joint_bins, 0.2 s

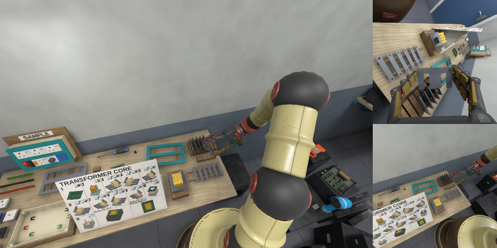R joints 32 27 19 105 44 71 -44, 476 -63 924, -2 79 -61, 33 58 74, 95. Torso joints 179. Base. Camera 54 170 1669, 64 -15 -75, -22 -97 0

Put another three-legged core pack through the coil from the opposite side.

124 115 131 138 126 114 107 175 128 128 128 128
